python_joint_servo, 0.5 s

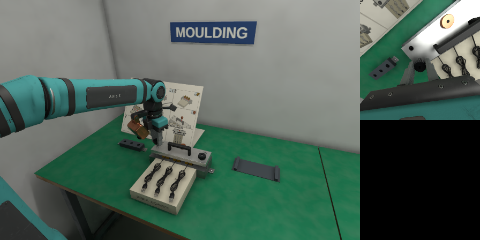R joints 29 -13 119 0 74 -166, 455 -216 902, 0 -1 -100, -68 -73 1, 28. Base. Camera -230 -384 1382, 87 9 -48, 8 -100 -3
arm.servo_j([0.500, -0.233, 2.074, -0.006, 1.297, -2.895])
arm.gripper.move(0.028)
base.move(0.000, 0.000, 0.000)

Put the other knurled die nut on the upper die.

arm.servo_j([0.499, -0.229, 2.082, -0.006, 1.286, -2.894])
arm.gripper.move(0.000)
